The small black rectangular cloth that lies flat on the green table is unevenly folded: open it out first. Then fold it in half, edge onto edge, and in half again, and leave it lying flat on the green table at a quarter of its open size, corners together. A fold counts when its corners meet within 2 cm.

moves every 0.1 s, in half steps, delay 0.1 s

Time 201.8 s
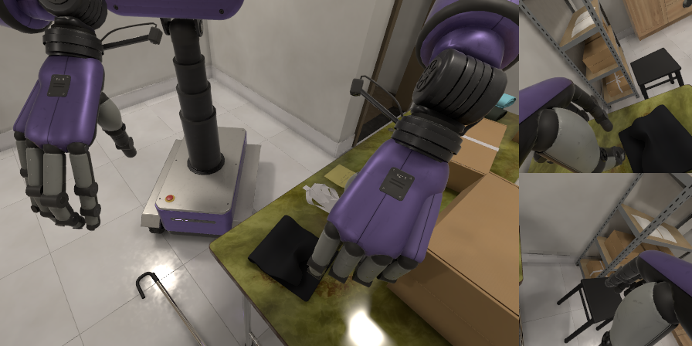C545 R424610354500600500492500400168t526481716i537682718m507683719r478684713l451681680e309517419 L539623319493600505558500582016t536441718i537374719m510424630r483429617l463432605e614507447

L499496503
hold
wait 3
Lt501498500i501505501
L502496503
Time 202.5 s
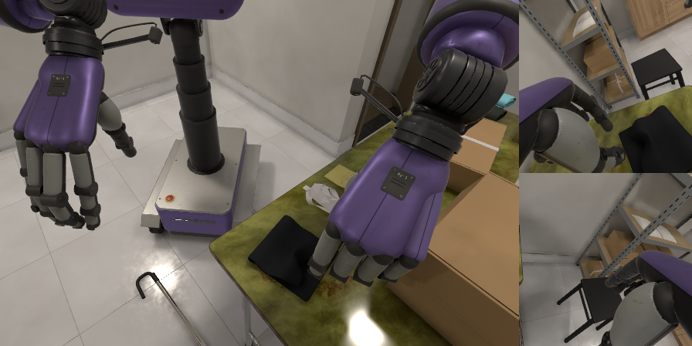C545 R424610354500600500492500400168t526481716i537682718m507683719r478684713l451681680e309517419 L539622319492600505557501582016t536441718i537374719m510424630r483429617l463432605e614507447

Li500505501
Li500505501
Li500505501
Li500505500
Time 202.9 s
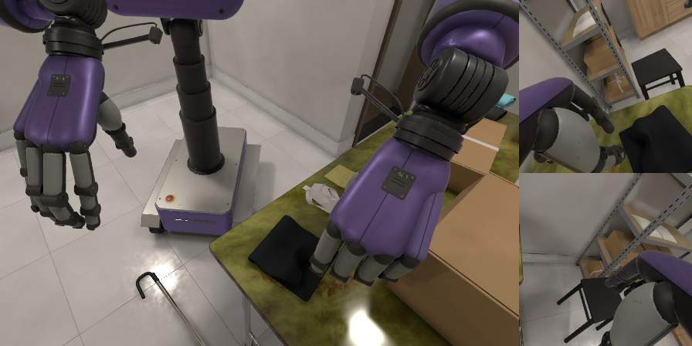C545 R424610354500600500492500400168t526481716i537682718m507683719r478684713l451681680e309517419 L539622319492600505557501582011t537439718i538380720m510424630r483429617l463432605e614507448

Li499507499
Li499508499
Li499507499
Li500505499
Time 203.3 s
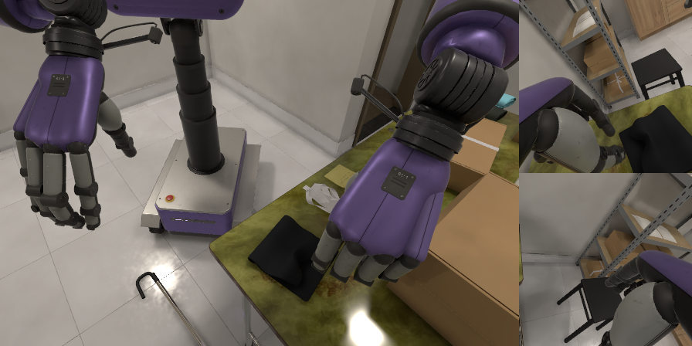C545 R424610354500600500492500400168t526481716i537682718m507683719r478684713l451681680e309517419 L539622319492600505557500582007t537439718i537389720m510424630r483429617l463432605e614507448

hold
hold
L496500505499492498500i500501500e474490471
L493500509501484497500e468466473
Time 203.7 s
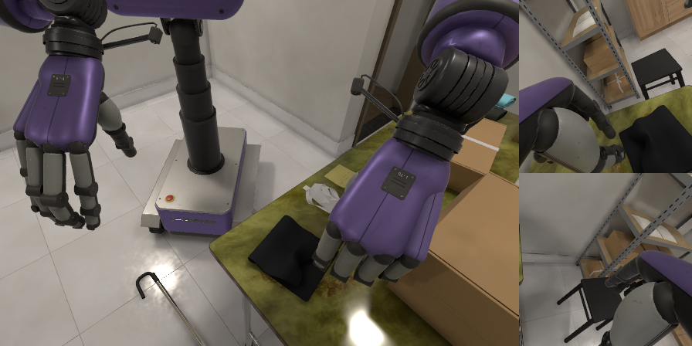C545 R424610354500600500492500400168t526481716i537682718m507683719r478684713l451681680e309517419 L539622319492600505556501583004t537439718i537393719m510424630r483429617l463432605e614507448

L489500513501476497500e457450467
L488500514501470497500
L488504514500470496500
L487502513501474495500
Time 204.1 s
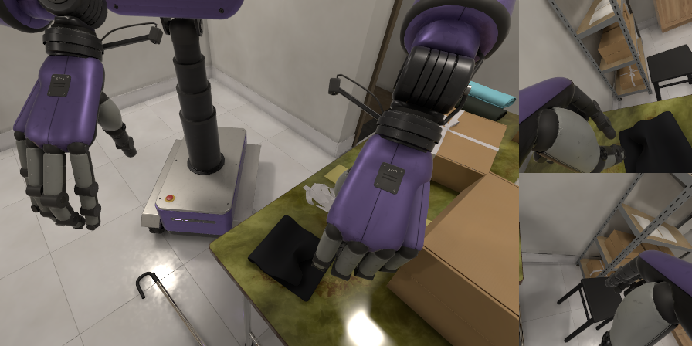C545 R424610354500600500492500400168t526481716i537682718m507683719r478684713l451681680e309517419 L537624321491600504539500592004t537439718i537394719m510424630r483429617l463432605e609494447

L487500513500478493500
L488502512502480492500e387428441
L488502512503484494500e400452448
L490504515505486492500e431482457
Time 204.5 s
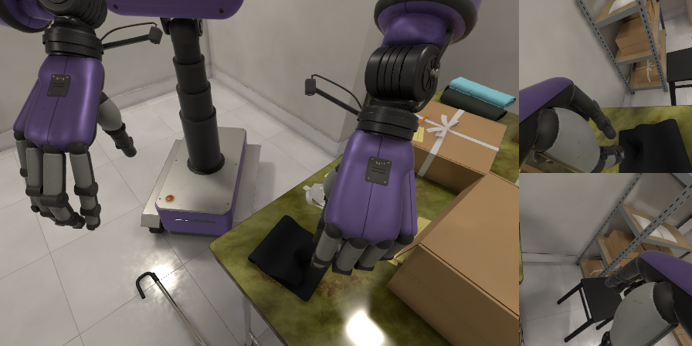C545 R424610354500600500492500400168t526481716i537682718m507683719r478684713l451681680e309517419 L535624323491600502522500598004t537439718i537394719m510424630r483429617l463432605e590471441

L491508517505486492500e454500465
L491506512500482493500
L487506513500474496500
L485508518501466497500e524556481
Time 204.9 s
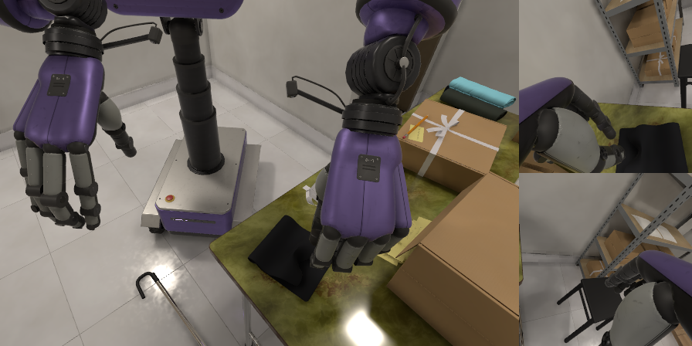C545 R424610354500600500492500400168t526481716i537682718m507683719r478684713l451681680e309516419 L534624324494600502509498600004t537439718i537394719m510424630r483429617l463432605e584467439

L484510521501464497500e521562476
L484510521501466497500e505554469
L482510520502466499500e489548462
L482510520503466498500e480544458
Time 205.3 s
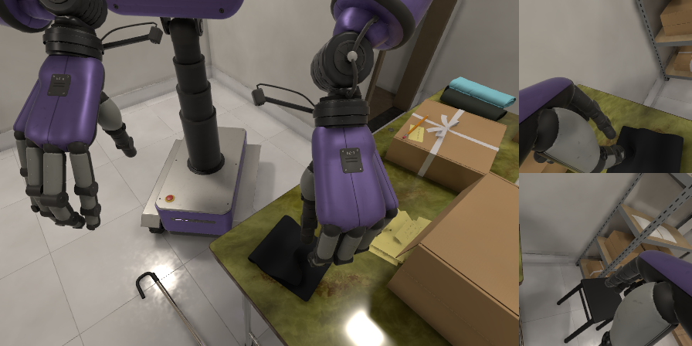C545 R424610354500600500492500400168t526481716i537682718m507683719r478684713l451681680e309516419 L531625326495600499480500598004t537439718i537394719m510424630r483429617l463432605e592476439

L483512519503466498500e471540454
L483512519503468498500e454526450
L483512522505468497500e444518447
L482508520505466497500e446526448
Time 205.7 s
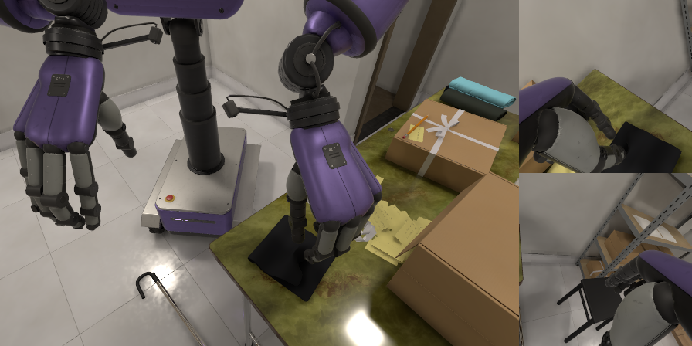C545 R424610354500600500492500400168t526481716i537682718m507683719r478684713l451681680e309517419 L528627329496600498455500589004t537439718i537394719m510424630r483429617l463432605e590482434

L483510519505464497500e451538448
L483512519505466497500e444534447
L483512519505466497500
L482508517505470497500
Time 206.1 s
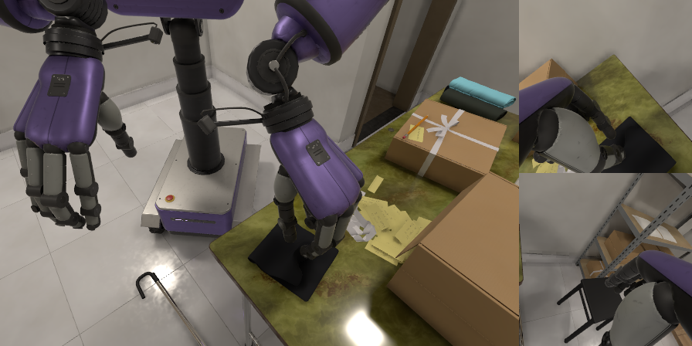C545 R424610354500600500492500400168t526481716i537682718m507683719r478684713l451681680e309517419 L525629332498600498432500573004t537439718i537394719m510424630r483429617l463432605e583486427

L488504514503478498500
L493506511503486498500e463526468
L496506509503494498500e477526476
hold
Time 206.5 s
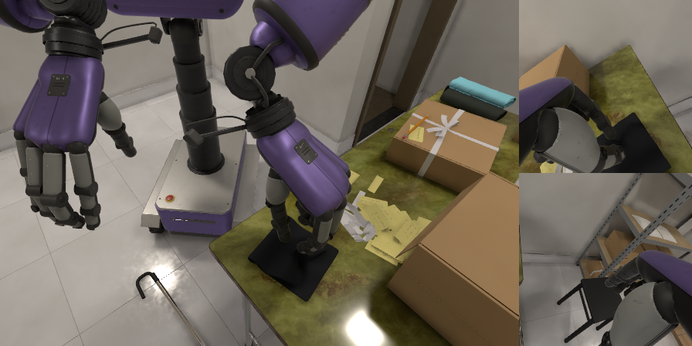C545 R424610354500600500492500400168t526481716i537682718m507683719r478684713l451681680e309517419 L522630334499600499421500561004t537439718i537394719m510424630r483429617l463432605e575487422

hold
hold
hold
hold
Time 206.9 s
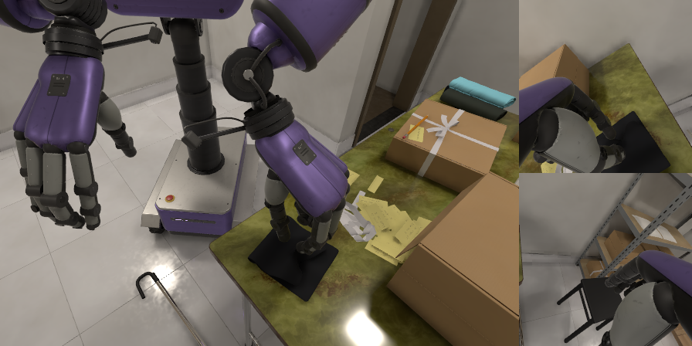C545 R424610354500600500492500400168t526481716i537682718m507683719r478684713l451681680e309517419 L522630334500600500421500561004t537439718i537394719m510424630r483429617l463432605e575487421

hold
hold
L501504502
L499510503
